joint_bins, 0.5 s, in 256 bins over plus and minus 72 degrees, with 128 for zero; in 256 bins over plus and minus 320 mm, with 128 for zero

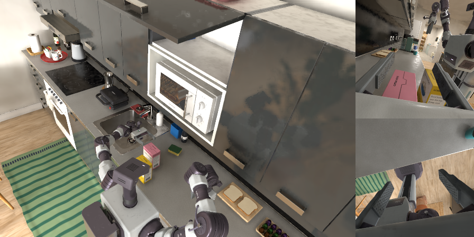R joints -12 147 61 117 -84 63 160, 327 -209 356, 0 0 -100, 0 -100 0, 104. L joints 55 74 -60 63 1 104 84, 465 414 225, 0 -99 14, -100 0 0, 86. Torso joints 700. Camera -297 -600 1459, 55 55 -63, 75 -66 9

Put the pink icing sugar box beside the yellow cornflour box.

128 128 128 128 128 128 128 255 135 130 130 125 125 132 134 210 128
